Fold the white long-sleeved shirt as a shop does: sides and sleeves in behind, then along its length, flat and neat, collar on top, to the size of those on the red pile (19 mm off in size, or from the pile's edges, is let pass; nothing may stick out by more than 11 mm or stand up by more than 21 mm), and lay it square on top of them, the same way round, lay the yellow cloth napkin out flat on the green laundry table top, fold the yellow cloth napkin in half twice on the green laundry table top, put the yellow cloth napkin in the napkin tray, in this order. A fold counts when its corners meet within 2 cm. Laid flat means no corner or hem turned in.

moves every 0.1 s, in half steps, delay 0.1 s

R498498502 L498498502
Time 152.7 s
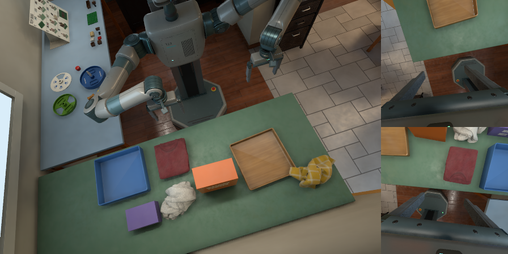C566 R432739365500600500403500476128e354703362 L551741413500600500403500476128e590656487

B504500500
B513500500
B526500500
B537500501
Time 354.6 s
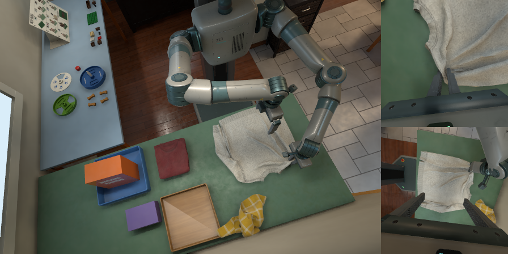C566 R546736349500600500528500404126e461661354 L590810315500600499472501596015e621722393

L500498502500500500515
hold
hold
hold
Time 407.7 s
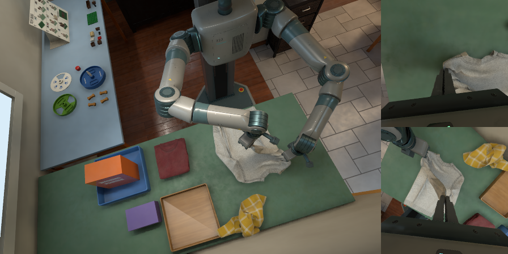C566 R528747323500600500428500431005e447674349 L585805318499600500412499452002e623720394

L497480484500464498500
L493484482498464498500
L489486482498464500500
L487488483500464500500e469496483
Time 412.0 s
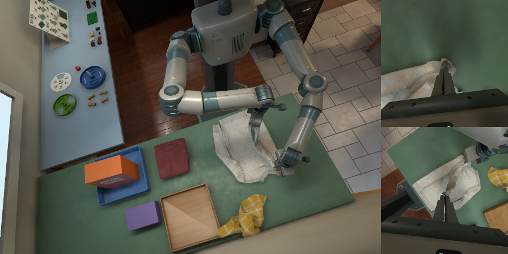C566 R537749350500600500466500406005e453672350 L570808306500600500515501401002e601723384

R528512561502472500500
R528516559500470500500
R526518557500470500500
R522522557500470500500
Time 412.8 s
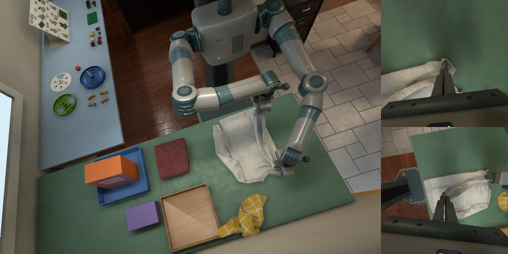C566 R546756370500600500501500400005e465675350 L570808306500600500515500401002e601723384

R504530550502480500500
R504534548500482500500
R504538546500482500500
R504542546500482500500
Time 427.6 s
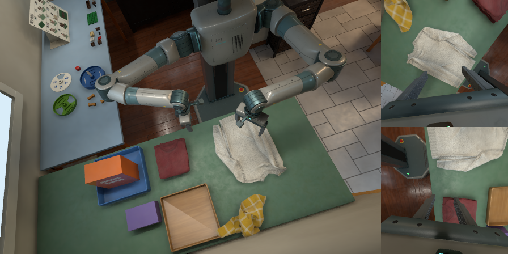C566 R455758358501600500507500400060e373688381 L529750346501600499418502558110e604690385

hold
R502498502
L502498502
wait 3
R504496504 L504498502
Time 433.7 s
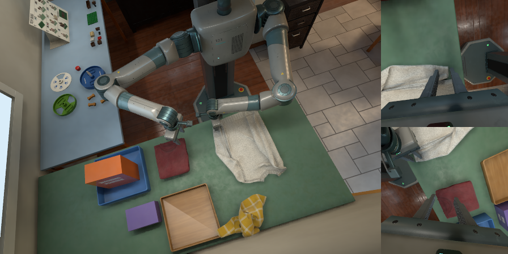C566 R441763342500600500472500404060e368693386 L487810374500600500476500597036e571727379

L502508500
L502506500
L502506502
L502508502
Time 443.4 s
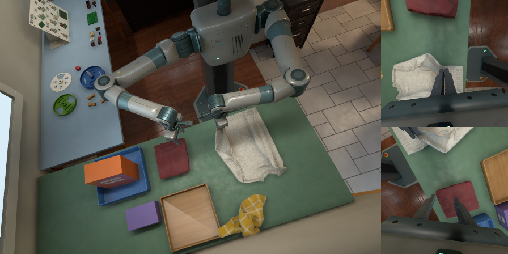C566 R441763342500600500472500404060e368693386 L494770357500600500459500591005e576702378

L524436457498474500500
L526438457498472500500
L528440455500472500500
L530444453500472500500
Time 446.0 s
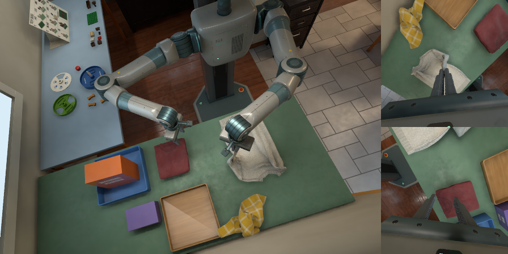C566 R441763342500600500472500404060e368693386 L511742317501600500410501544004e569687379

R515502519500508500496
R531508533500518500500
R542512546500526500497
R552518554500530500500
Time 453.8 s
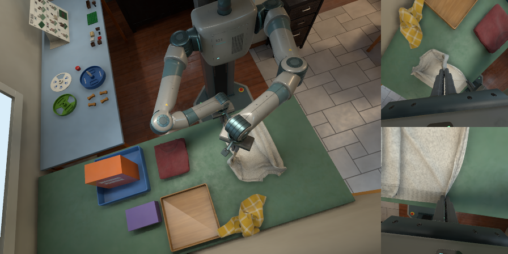C566 R499812383500600500405500470004e428718347 L511742317501600500410501544004e568687379

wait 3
R504500504 L506494506
R504494504 L512492508500498500500
R506486506 L522488513500494500500
R508478508 L529486517500492500500
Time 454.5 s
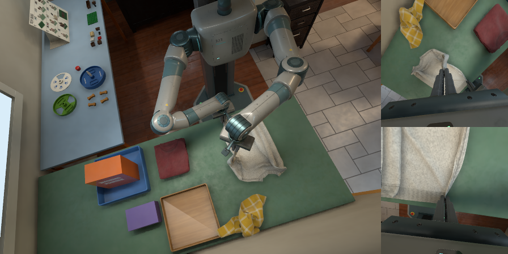C566 R499812383500600500404500470004e428718347 L512742317501600500410501544004e569686379

R512474508 L537482519500492500500
R514474511 L539480519500490500500
R514476509 L539480517500490502500
R514478509500500502500 L537480517500490502500
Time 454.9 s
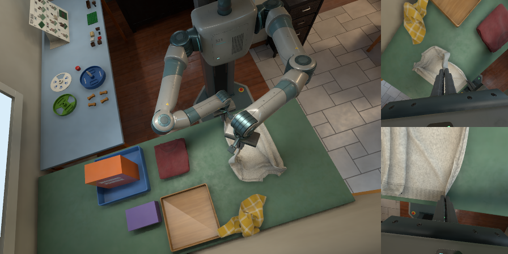C566 R501808384500600500404500470004e430716346 L517739320501600500408501539004e576685380

R516480507498500506500 L537480517500492500500
R518484507498500510500 L537480517502494500500
R520486507496500510500 L541478518502494500500
R518488509498500510500 L543478518502492500500
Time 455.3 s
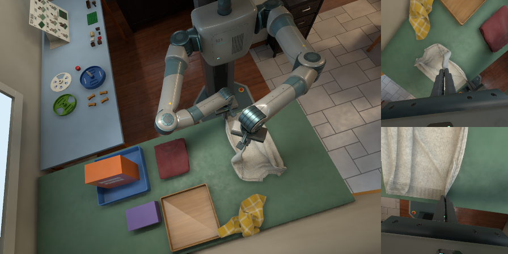C566 R504804385496600499405496470004e438713345 L524736323500600500406500534004e585683381

R520490511496500510500 L543482518500492500500e538488511
R522490513496500512500 L541486516500494500500
R524492511496500512500 L539490516500494500500
R522494509498500512500 L539492516500494500500
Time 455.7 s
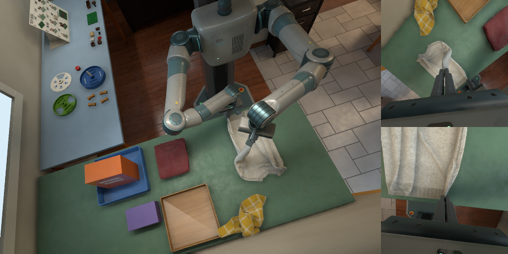C566 R506803387491600497405491470004e446712344 L530733325500600500405500530004e591682383

R520498507498500512500 L539496517500494500500
R518500507496500512500 L541500518500494500500
R518500509496500512500 L541506518502494500500
R516502509496500512500 L541508516502494500500
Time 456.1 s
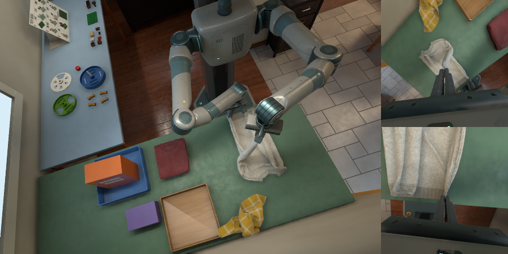C566 R510803388484599495406483471004e456711344 L537733327500600500404500527004e598682385

R516502509495500514500 L541510516500494500500
R516504511495500514500 L539512516500494500500
R516504511495500514500 L539514516500494500500
R516506509495500514500e554500508 L539516516500494500500
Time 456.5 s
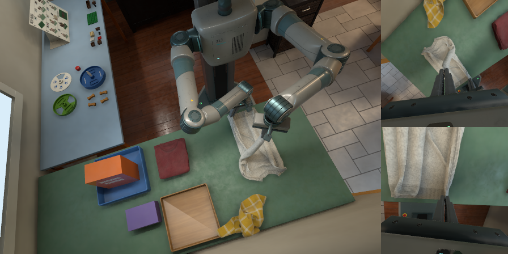C566 R513803389476597492408475471004e466712345 L545735329500600500403500523004e605683387

R514506507495500514500 L539516517500494500500
R512506504496500512500 L539516517
R512506506496500510500 L539518517500496500500
R510504506496500510500 L537520517
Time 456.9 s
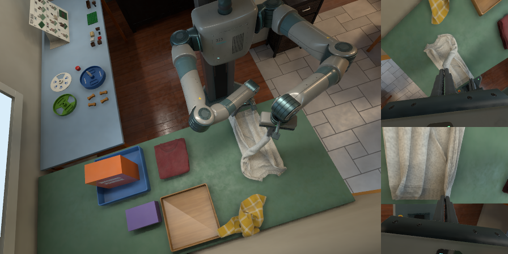C566 R515804390468594490410467472004e476712347 L552738332500600500402500520004e612685390

R510504506498498510500 L535520515
R510506506498500510500 L536520513
R508506506498500510500 L536520511
R508506506496500510500 L536522511
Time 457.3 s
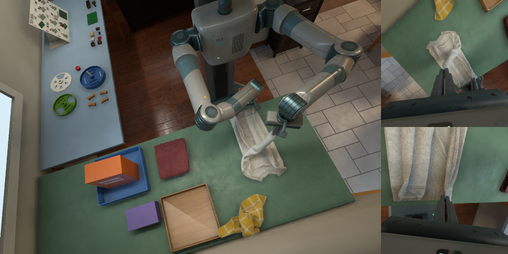C566 R517805391463592488412461472004e482713348 L558742334500600500402500519004e619688392

R508506504496500510500 L534524511e526512513
R508508504496500510500 L532526511
R506508504498500510500 L530526511
R506508502498500510500 L526524509
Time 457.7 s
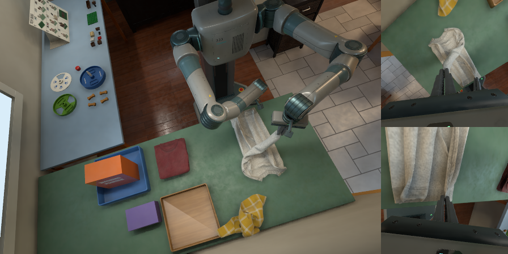C566 R519807391457589486415455474004e488715350 L565746336500600500402500519004e624690395

R504506502 L522520507
R504506502498500504500 L514514507
hold
L502502504
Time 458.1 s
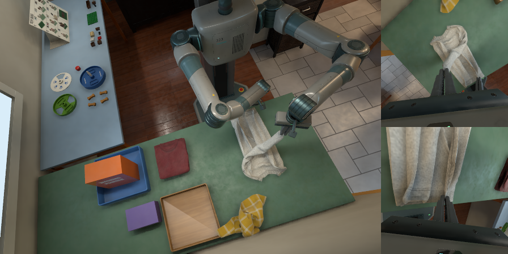C566 R520808391453587485417451474004e492716352 L569750337500600500402500519004e628693397

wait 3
R498498502
hold
R494498502 L494498502
L492498502
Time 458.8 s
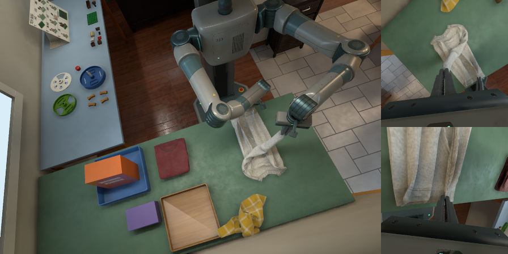C566 R520809392453587485417450474004e493717352 L569751337500600500402500519004e629693398

hold
hold
hold
hold
R498500500500500504500 L502500502
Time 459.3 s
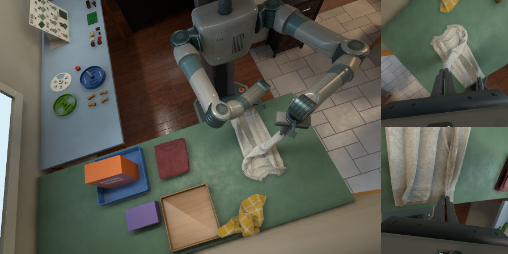C566 R520809392453587485417450474004e492716352 L569751337500600500402500519004e628693397

R498500500498500506500 L506502504
R498502500498500510500 L512504504
R500500502496500512500 L516504507
R500500502495500514500 L518506507500502498500
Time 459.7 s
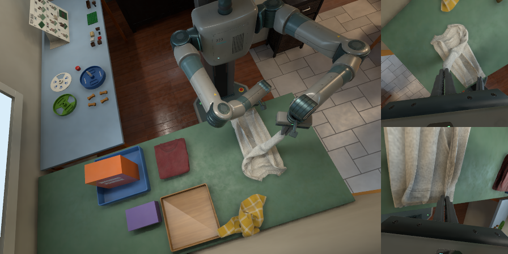C566 R520809391449585484419447475004e494717353 L570751337500600500402500519004e629693398

R500500500495500516500 L518508507
R498500500495500514500 L514506505
R498498500 L510504502
R498498500498500504500
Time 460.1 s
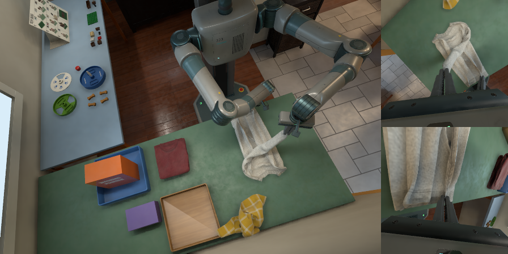C566 R520809391442579482424439476004e500718356 L574753338501600500402501520004e631694399

hold
hold
hold
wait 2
R498498502500500500505
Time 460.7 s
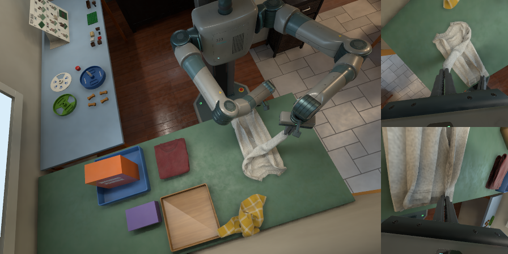C566 R520809391441579482425438477004e501719356 L574753338501600500402501520004e631695400

hold
R498498502500500500510
hold
hold
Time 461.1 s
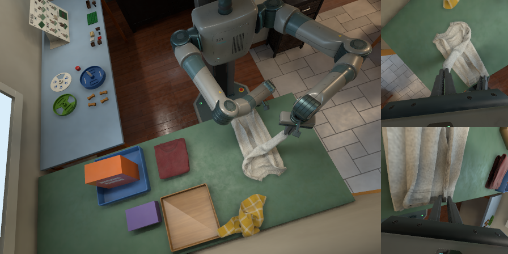C566 R520809391441578482425438477018e501718356 L574753338501600500402501520004e631695400

hold
R508490504
R518476509
R532456513500500500505
R536440513500498498500
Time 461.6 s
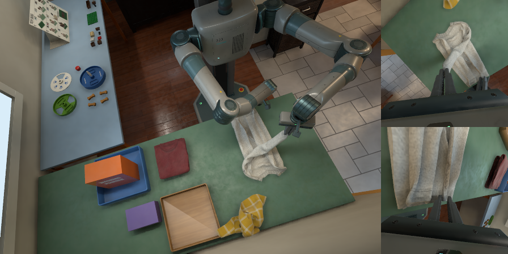C566 R522806392441579482425438476019e502718357 L574753338501600500402501520004e631695400

R524432509502498492500e500444496
R504432498505498482505e469424483
R477438481507500474500
R457444464509500470504
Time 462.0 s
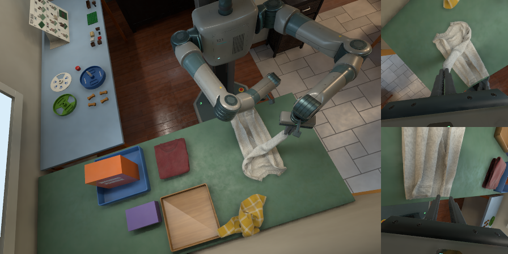C566 R526795393446582482422443475028e503709357 L574753338501600500402501520004e631695400

R440450450511500468500
R430452439511498468504
R425454431511498468500
R423456427509498468504
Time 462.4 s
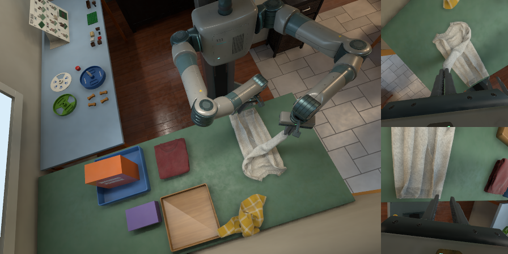C566 R516787383463592488412461471036e479698348 L574753338501600500402501520004e631695399

R429462425509500468500
R437466428509500470504
R445472426507500476500
R451476424505502484503e373492521
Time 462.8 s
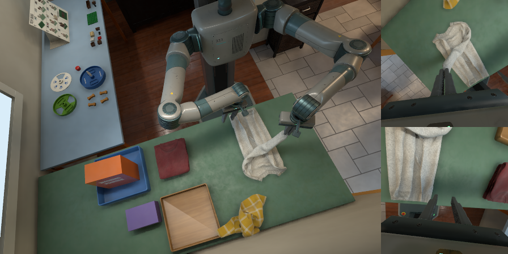C566 R504780370482598494407481469044e444694345 L574753338501600500402501520004e632695400

R455480420502504490500
R461482416502506492504
R463486411502506492500
R466488407502506490503
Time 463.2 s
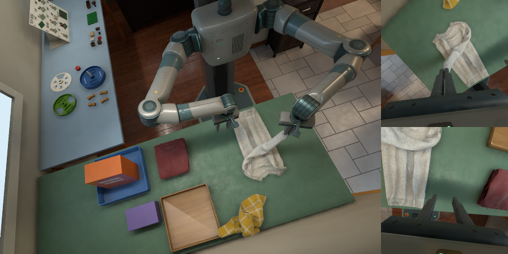C566 R496777356489599496405488470051e423693349 L574753338501600500402501520004e631695400

R472490401502504490500
R478490397500504490504
R486492397500504492500e482508505
R494494402500506492504
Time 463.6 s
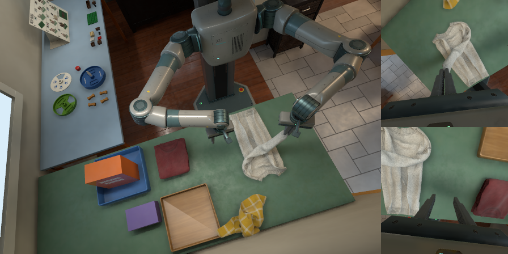C566 R492776338495600499404495473058e413695352 L574753338501600500402501520004e631695400

R503496410500504492500
R513498416500504492509
R523500421498500494500
R533500421498498498509e555506480
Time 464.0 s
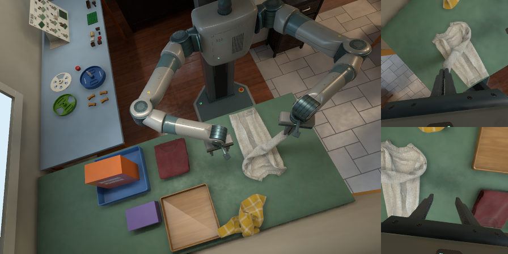C566 R492775322499600501403500475071e413697352 L574753338501600500402501520004e631695400

R547504426498496500500
R559508428498496500509
R569510435498496500500
R576510437498496500508
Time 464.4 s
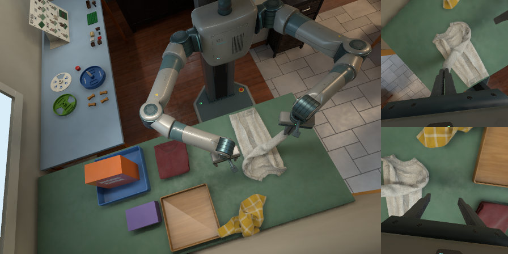C566 R500776308500600501404500473089e423698348 L574753338501600500402501520004e631695400

R584512441498494500500
R586514447498494500503e615516484
R576512461
R557506472496498500500 L500498502
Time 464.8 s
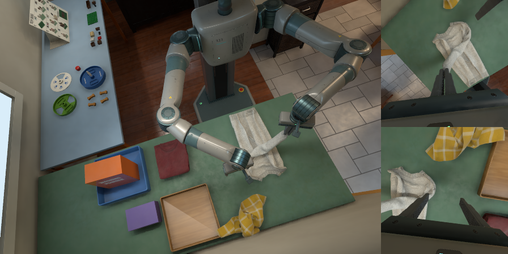C566 R514779298500600501405500470100e441701345 L574753338501600500402501520004e631695400

R535502487
hold
R504500500
hold
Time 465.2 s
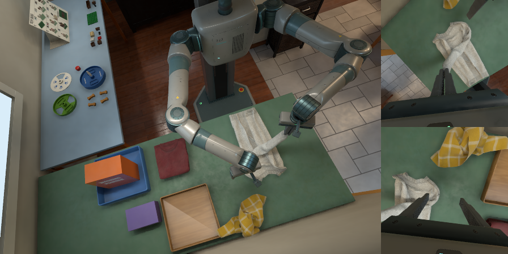C566 R520780295500600500405500470100e450702344 L574753338501600500402501520004e631694400

hold
hold
hold
R502504506500500498494
R504512512500500498479
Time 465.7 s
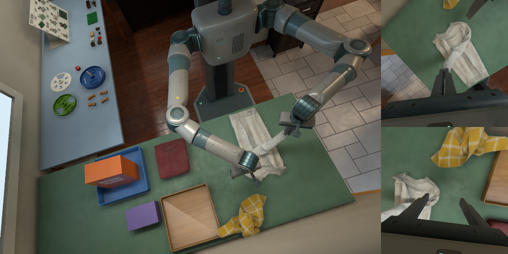C566 R520780295500600500405500470100e450702344 L574753338501600500402501520004e631694400

R507526520502500496500
R511538526502500494483
R515548529502500490500
R515552529502500490483
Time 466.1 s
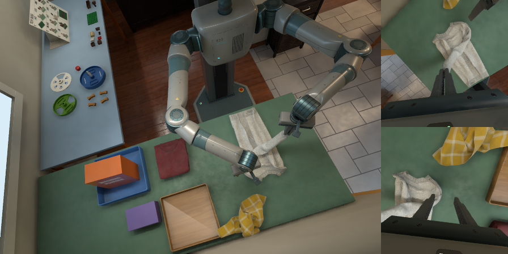C566 R522785298503600501405503470062e449705344 L574753338501600500402501520004e631694400

R513556525504502490500
R509558518504502490496e496538502
R507562514
R506562512
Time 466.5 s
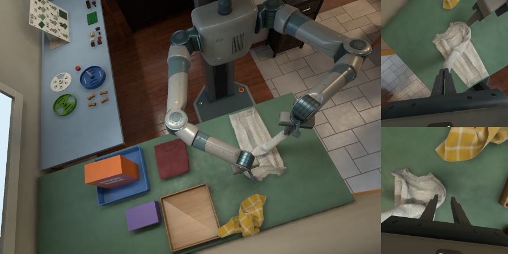C566 R524795302508600503405509471041e447711344 L574753338501600500402501520004e631695400

R506558510500500498500
R504554508500500498497
R502544506500500498507
R500530504
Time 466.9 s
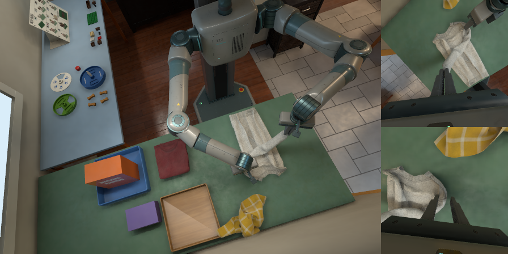C566 R525806303510599504405510471038e447717344 L574753338501600500402501520004e631695400

R500514504
hold
hold
hold
hold
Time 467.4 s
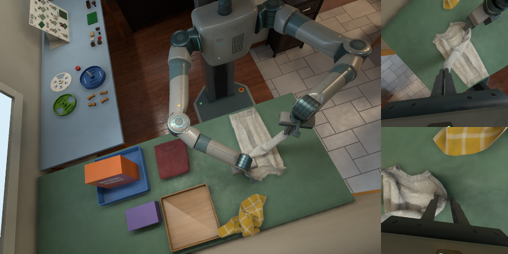C566 R525809303510599503405511471038e448720345 L574753338501600500402501520004e631695400

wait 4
R500498502
hold
hold
hold
R500502502
R500504502
R500506502
R498506502
R498506502
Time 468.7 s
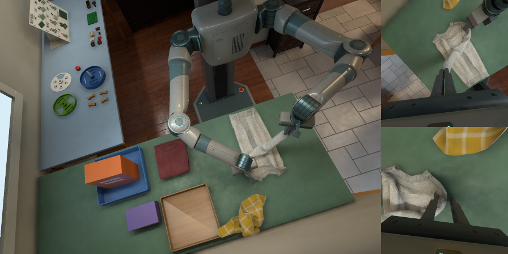C566 R525810303510599504405511471038e448720345 L574753338501600500402501520004e631695400

R498508502
R500508504
R500508504
R498508504
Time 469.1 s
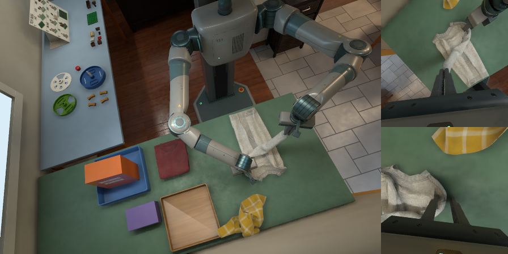C566 R525812303510599504405511471038e448721345 L574753338501600500402501520004e631695400

R500498502
hold
hold
hold
hold
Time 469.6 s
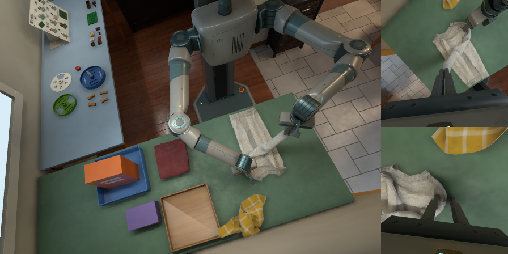C566 R525812303510599504405511471038e448722345 L574753338501600500402501520004e631695400

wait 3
R498500504
R500502504500500500495
R500504504
R502504504500500502494
hold
R504502504500500500495
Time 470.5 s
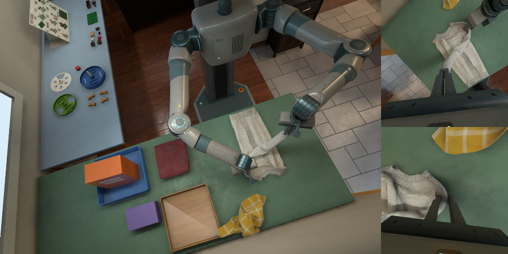C566 R525812304510599503405511471027e448722345 L574753338501600500402501520004e631695400

R506504504
R506502504500500498490
R506502504500498500490
R504502504500498500497
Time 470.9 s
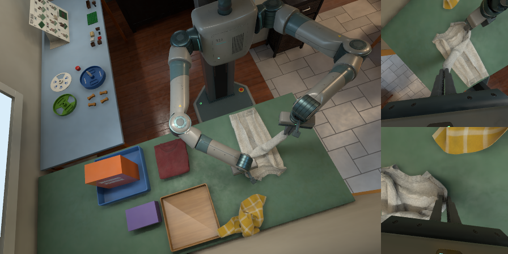C566 R526812304510599503405510471013e449722345 L574753338501600500402501520004e631695399

R504502504
R504504504500500500496
R504504504
hold
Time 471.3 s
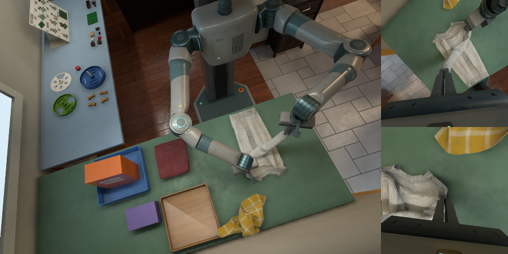C566 R527812304510599503405511470005e449722345 L574753338501600500402501520004e631695400

R504502504
R504504504
hold
R502504504500500500495
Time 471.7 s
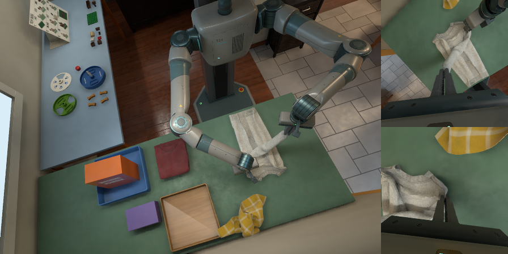C566 R527812304510599503405510470005e450722345 L574753338501600500402501520004e631695399

hold
hold
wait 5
R502498502500502502500
R502492498500506504500
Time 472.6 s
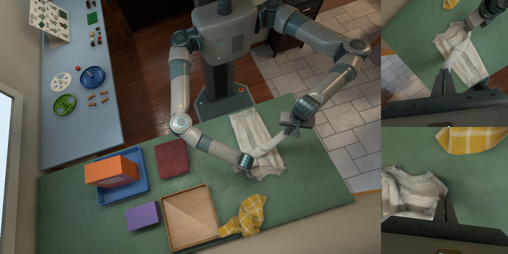C566 R527812304510599503405511470003e450722345 L574753338501600500402501520004e631695399

R502480494500512506500
R504470490498518510500
R504462488498522512500
R505460486498526512500
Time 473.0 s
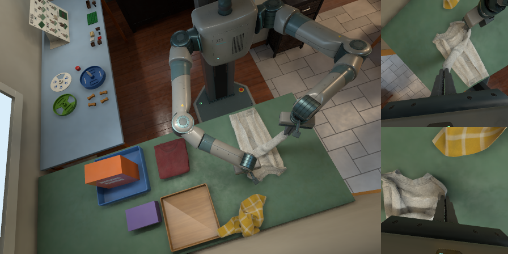C566 R528809303506600502403506478003e452720345 L574753338501600500402501520004e631695400

R507464486498528510500
R506472488498530508500
R510476490500532506500
R512478490500536502500
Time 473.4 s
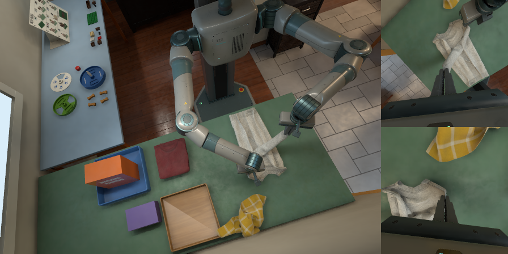C566 R529803300501600500400501495003e457717344 L574753338501600500402501520004e631695400

R514478489500538500500
R516482489498538500500e534492501
R520486491498536500500
R520490493498536500500
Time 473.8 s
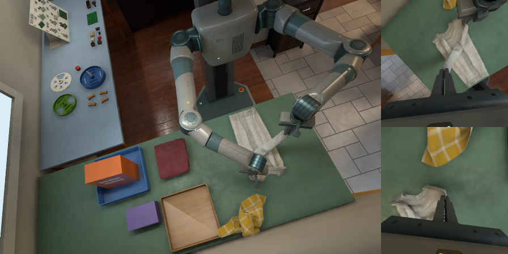C566 R532800298500600500401500517003e462715345 L574753338501600500402501520004e631695400

R520492497500536500500
R520494499500538500500
R522500501500538500500
R524504501500538500500
